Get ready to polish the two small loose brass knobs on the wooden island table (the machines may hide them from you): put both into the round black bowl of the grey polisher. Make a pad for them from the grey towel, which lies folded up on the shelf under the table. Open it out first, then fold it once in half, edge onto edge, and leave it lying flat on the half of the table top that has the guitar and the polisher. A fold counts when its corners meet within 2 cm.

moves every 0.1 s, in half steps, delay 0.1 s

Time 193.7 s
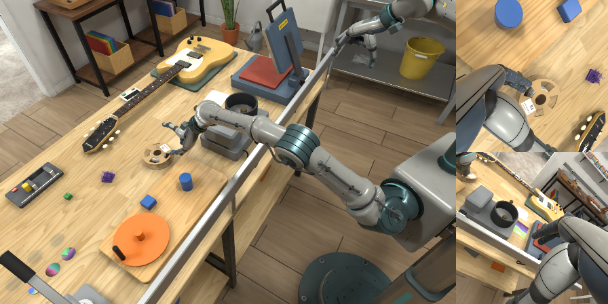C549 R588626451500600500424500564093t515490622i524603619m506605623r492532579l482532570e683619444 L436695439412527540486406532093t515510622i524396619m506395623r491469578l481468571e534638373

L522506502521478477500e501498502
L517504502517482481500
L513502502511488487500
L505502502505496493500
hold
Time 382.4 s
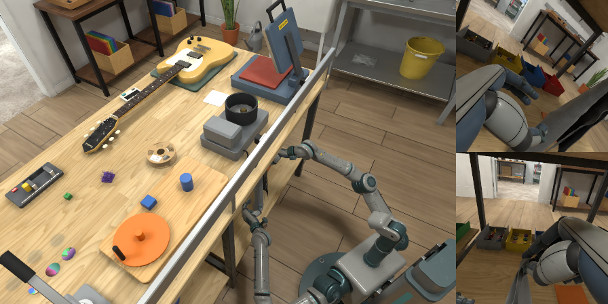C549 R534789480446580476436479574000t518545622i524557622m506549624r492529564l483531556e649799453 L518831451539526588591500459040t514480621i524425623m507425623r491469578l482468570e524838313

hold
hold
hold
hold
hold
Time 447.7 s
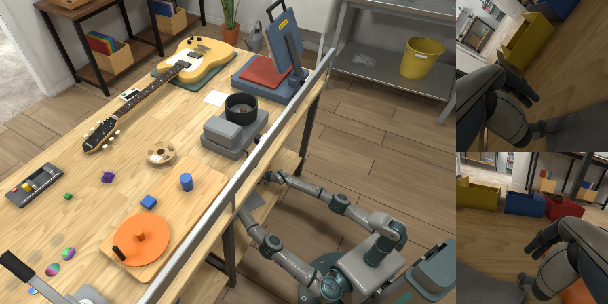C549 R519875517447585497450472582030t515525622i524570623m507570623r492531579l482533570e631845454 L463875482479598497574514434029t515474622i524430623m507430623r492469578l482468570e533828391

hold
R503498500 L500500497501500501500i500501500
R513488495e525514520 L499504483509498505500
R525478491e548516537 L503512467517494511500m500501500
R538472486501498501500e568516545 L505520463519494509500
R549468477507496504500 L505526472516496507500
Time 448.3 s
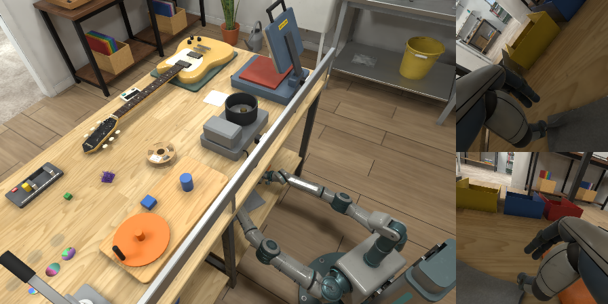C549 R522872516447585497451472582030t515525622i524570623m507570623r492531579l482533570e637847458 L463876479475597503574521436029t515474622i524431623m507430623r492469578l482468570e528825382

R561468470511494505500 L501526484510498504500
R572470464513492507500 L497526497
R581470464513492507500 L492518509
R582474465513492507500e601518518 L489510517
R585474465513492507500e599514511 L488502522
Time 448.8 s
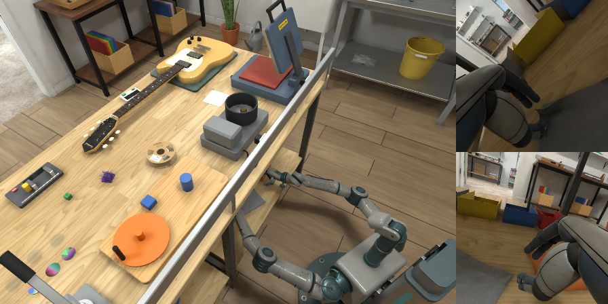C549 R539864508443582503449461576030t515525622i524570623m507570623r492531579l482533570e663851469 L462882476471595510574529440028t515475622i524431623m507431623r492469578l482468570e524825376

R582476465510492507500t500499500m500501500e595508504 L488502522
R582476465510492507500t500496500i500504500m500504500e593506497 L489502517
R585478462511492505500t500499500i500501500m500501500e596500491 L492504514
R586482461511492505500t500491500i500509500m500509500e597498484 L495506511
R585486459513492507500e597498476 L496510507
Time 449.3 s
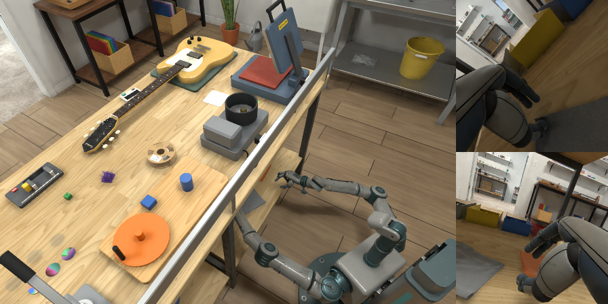C549 R562857498437577509447449568034t515523622i524572623m507573623r492531579l482533570e690853469 L460883481471595510574529440028t515475622i524431623m507431623r492469578l482468570e527829383

R561490470509494505500e573498478 L497506506
R526494486504496501500
R506500497 Lt500499500
hold
L499502499
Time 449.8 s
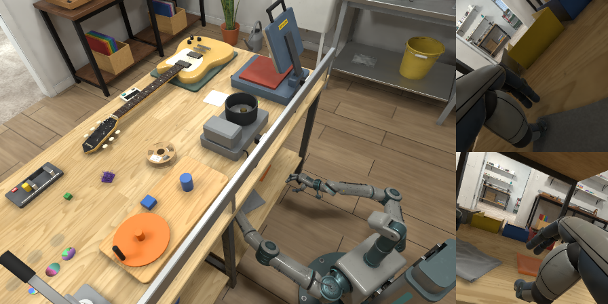C549 R575854492434574512446442562050t515515622i524580623m507580623r492531579l482533570e705853465 L459884482471595510574529440028t515474622i524431623m507431623r492469578l482468570e528831385

Lt500500499
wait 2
L504484498t500501500
L514460497
L520442494
L522442494
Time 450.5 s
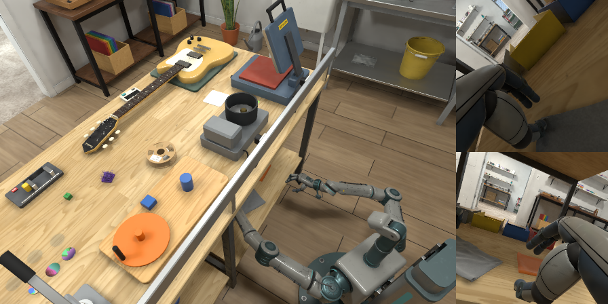C549 R575854492434574512446442562050t515515622i524580623m507580623r492531579l482533570e705853465 L461879482471595510574529440028t515474621i524431623m507431623r492469578l482468570e527826382

L517458494
L508480497
hold
hold
hold
hold
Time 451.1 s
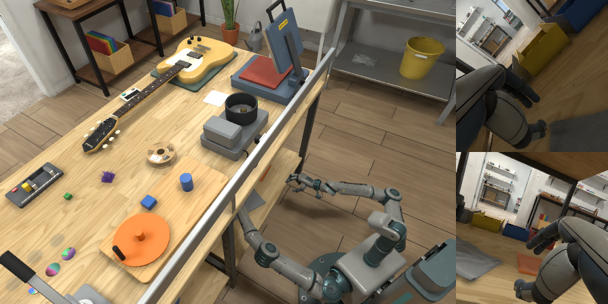C549 R575854492434574512446442562050t515515622i524580623m507580623r492531579l482533570e705853465 L464871481471595510574529440028t515474621i524431623m507431623r492469578l482468570e527822379

hold
L500500503
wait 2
L506502500500502500500t500502501i500498500m500498500
L533510500496510493500t500509501i500491500m500491500
L562518501491518483500t500506500i500494500m500494500
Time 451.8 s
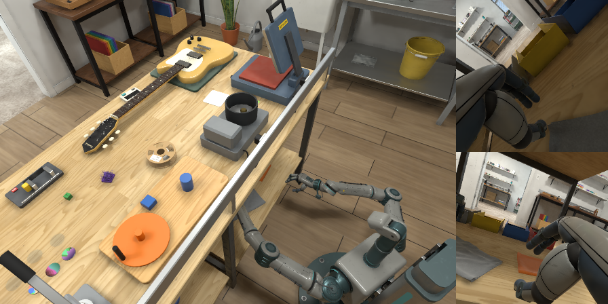C549 R575854492434574512446442562050t515515622i524580623m507580623r492531579l482533570e705853465 L464872481471595510574529439029t515474622i524431623m507431623r492469578l482468570e527822380

L575520499489522479500t500514500i500486500m500486500e489500479
L576522500489522479500t500504500i500497500m500496500e491504483
L578524499489522479500t500513500i500487500m500487500
L576524500489522479500t500507500i500494500m500494500
L565522501490520482500t500517499i500483497m500483499
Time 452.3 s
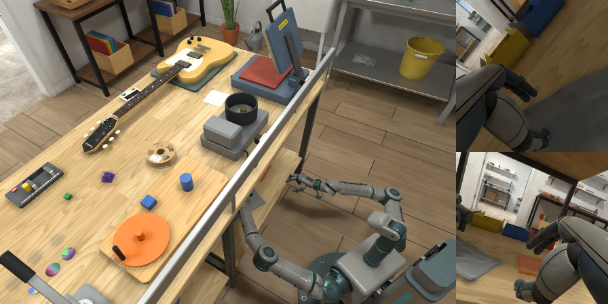C549 R575854492434574512446442562050t515515622i524580623m507580623r492531579l482533570e705853465 L486878481491600504563509423061t515490622i524414623m507414623r492469578l482468570e525822375

L548522501491514486500t500513500m500487500
L527522501497508492500
L508522500
L500520500
L500520500499498499500
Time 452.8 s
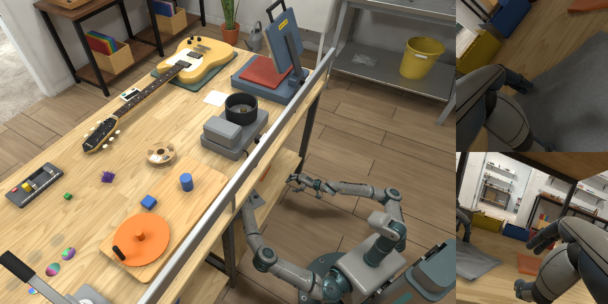C549 R575854492434574512446442562050t515515622i524580623m507580623r492531579l482533570e705853465 L495884481500600501556501417089t515505622i524401620m507400623r492469578l482468570e524824375

L503512500500488500500
L507504501500476500500i500501500
L510502501499470501500t500493501i500504501m499503500r500500498l501500499
L510502501499470501500t501487501i500506501m499507500r500501496l502501496
L510502501500470500500t501480501i499509502m499511501
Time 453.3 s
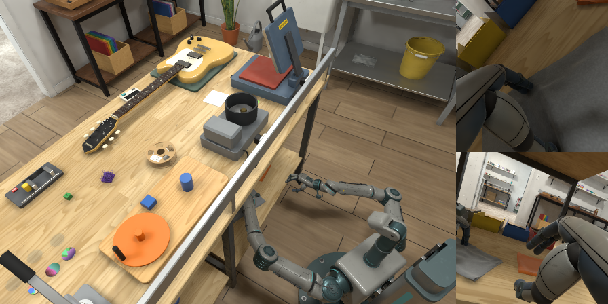C549 R575854492434574512446442562050t515515622i524580623m507580623r492531579l482533570e705853465 L496886481500600500568500426088t514504622i524402621m507399623r492469578l482468570e526822377

L510502501500470500500t502481499i499511502m500512500r500501496l502501496
L510504501500470500500t502489499r500501496l501501496
L510504501499470501500t501497499r500501496l501501496
L510504501499470501500t501502499r500501496l501501496
L510504501500470500500t500503500i501501500r500501496l501500498
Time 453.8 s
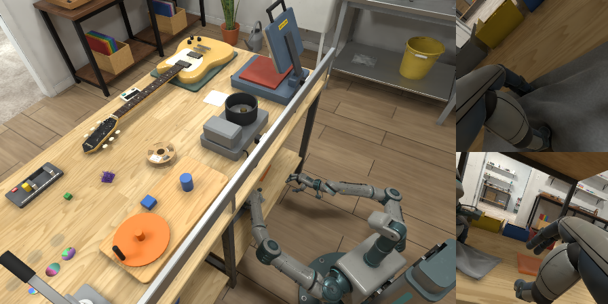C549 R575854492434574512446442562050t515515622i524580623m507580623r492531579l482533570e705853465 L499886481500600500586500448055t515484622i523415623m506413623r492470572l483470563e529819382

L510502501500470500500t500503500m500502500l500499499
L510502501497470500500i501502500r499499498l500499502
L510502504497470500500m500503500r499499501l500499504
L510502504500470500500i500501500r500499502l500499505
L511502505500470500500r500499503l500499505
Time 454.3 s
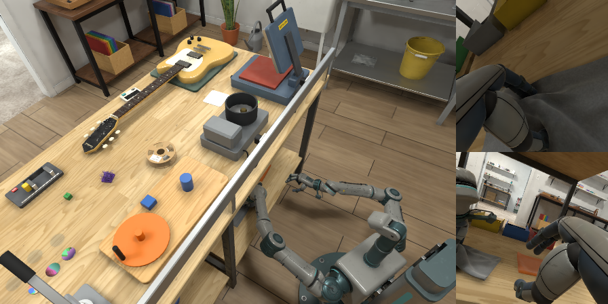C549 R575854492434574512446442562050t515515622i524580623m507580623r492531579l482533570e705853465 L502886482500600500597500475056t515487622i524417623m506414623r492470570l483469562e535818390

L511502505500472500500
L511502505500470500500r500500502l500499503
L511502505499470499500l500499503
L511502505497470500500r500500501
L511502505499470501500
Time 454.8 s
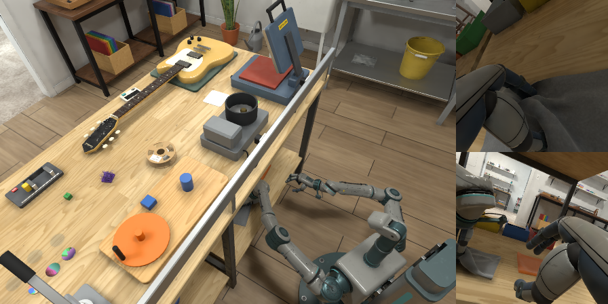C549 R575854492434574512446442562050t515515622i524580623m507580623r492531579l482533570e705853465 L505886483500600500600500503056t515487622i524417623m507415623r492470575l482468567e542820398

L510502504500472500500
L510502504500472500500t501501500l500500501
L511502505500470500500
L511498505500472500500
L507488504500482500500t500501500r499500500l500500501
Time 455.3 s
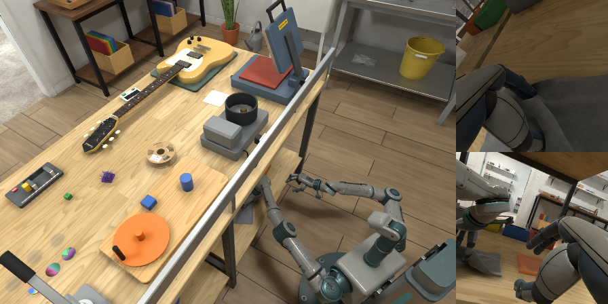C549 R575854492434574512446442562050t515515622i524580623m507580623r492531579l482533570e705853465 L508886484500600500595500530056t515487622i524417623m507416623r492469576l482468568e552826407

L503476500
L499468499
L497468500
L500480500
hold
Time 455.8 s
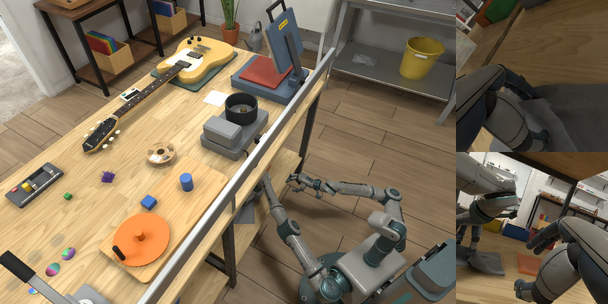C549 R575854492434574512446442562050t515515622i524580623m507580623r492531579l482533570e705853465 L509880485500600500593500538056t515488622i524417623m507416623r491469576l481468569e556827409

L500500500
hold
L501498499499502501500t500498500i500502500m500501500
L502486489497508506500t501488499i499506500m500506499r501500498l501500499
L506474476496516510500t502477496i499512500m499512498r501501496l502500497
L509470467498522511500t503468491i499517498m499517496l502500496
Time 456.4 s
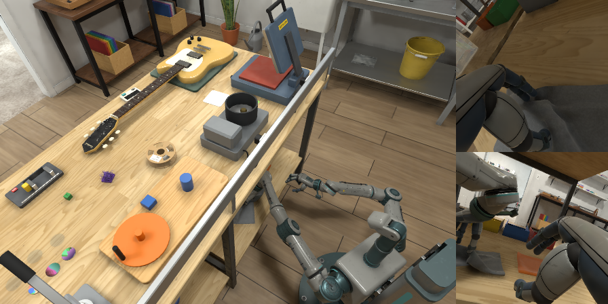C549 R575855492434574512446443562050t515515622i524580623m507580623r492531579l482533570e705853465 L509878484498600499594502535051t515485622i524419623m506418623r491469576l482468568e554823408

L509486462498526511500t499510502i501500500m500500501r499500500l501500500
L507500457498530514500t498515504i501497500m501498502r499499504l499499505
L506510456499534516500t498515504r500499503l500500504e454466435
L506514453499534516500t500502500i500501500r500499502l500499504e456476436
L504516452498532514500t501487497i499508499m500506498r500500499l501500500
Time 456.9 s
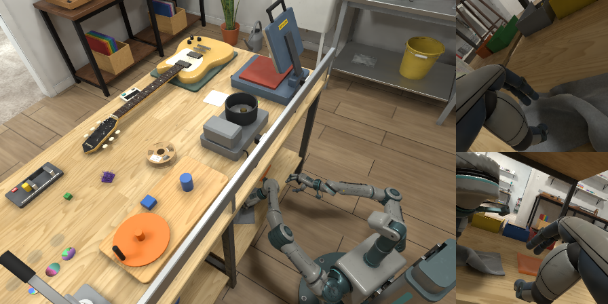C549 R575854492434574512446442562050t515515622i524580623m507580623r492531579l482533570e705853465 L510875473484599500598516510039t515480622i524426623m507426623r491469577l482468569e541807391

L506516453498532514500t500494500i500505500m500505500r500500501l500499502
L504518455500532514500i500503500m500504500
L504518460499530513500t499503501i500499500m500500501
L502520474499518507500t500491498i500505499m499504499r500501498l501500499
L501524487500506503500t500498500i500501500m500501500r500500499l501500500
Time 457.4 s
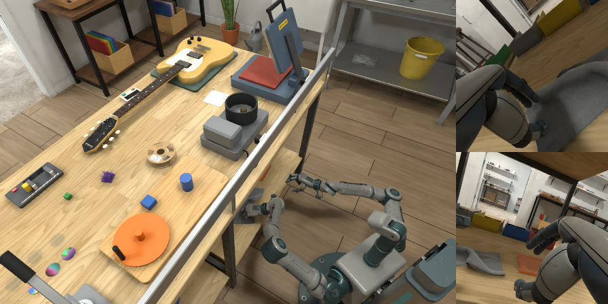C549 R575854492434574512446442562050t515515622i524580623m507580623r492531579l482533570e705853465 L511879461470595507593530478027t515474622i523432623m507431623r491469579l482468571e532803375

L500528494t501488497i500506499m500506498r500501497l501501498
L500524494t500504502i500498501m500500501r500499500l500500501
L495512482m500499501
L492504468t499507502r500500501
L490500461
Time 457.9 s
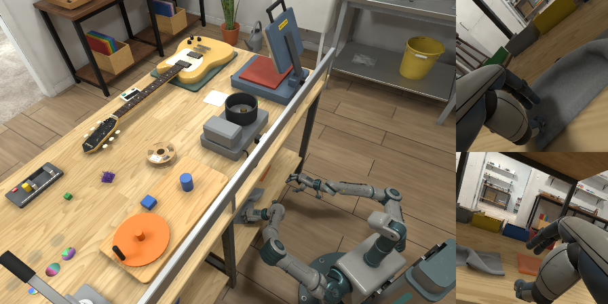C549 R575854492434574512446442562050t515515622i524580623m507580623r492531579l482533570e705853465 L511885458470595507592531477021t516469622i523433623m506433623r492468578l482468570e531804374

L490502461t499503500
L490502464t499503500
L490502464
L490502464
L490502464
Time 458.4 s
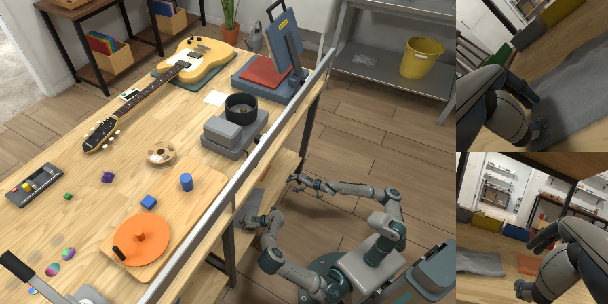C549 R575854492434574512446442562050t515515622i524580623m507580623r492531579l482533570e705853465 L508884448470595508592531477024t515472622i523432623m506433623r492469579l482468570e529802365

L489502462t499503501
L490496466
L495480482
L498466496e501492479
L500458500t500499500
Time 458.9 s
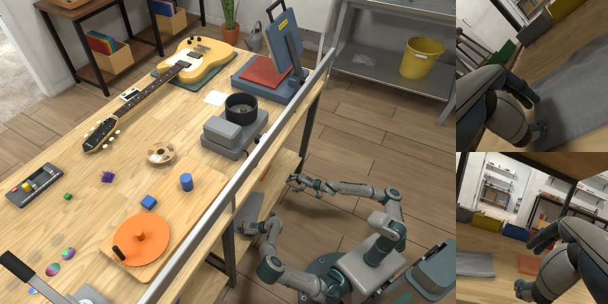C549 R575854492434574512446442562050t515515622i524580623m507580623r492531579l482533570e705853465 L506883439470595508592531477027t515474622i523432623m506433623r492469579l482468570e527801356

L500462500
L501478501
hold
L500500500
hold
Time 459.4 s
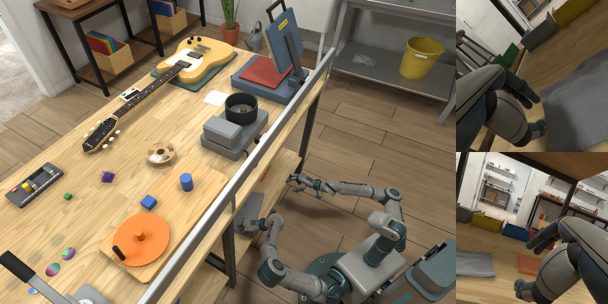C549 R575854492434574512446442562050t515515622i524580623m507580623r492531579l482533570e705853465 L506875439470595507592531477026t515473622i523432623m506433623r492469579l482468570e528799353

L500500511501506501500
L506500544503518506500
L509498572506528508500
L510498583507532510500
L511500585509532511500
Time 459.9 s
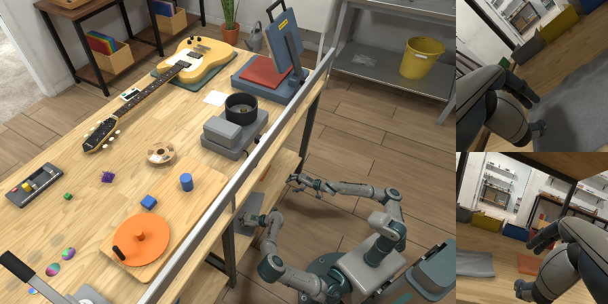C549 R575854492434574512446443562050t515515622i524580623m507580623r492531579l482533570e705853465 L507875450467593515587536465026t515473622i523432623m506433623r492469579l482468570e528800357

L513500586509534511500
L511498587510534510500
L510498586510534510500e495528531
L511500587509534511500
L511500585509534511500
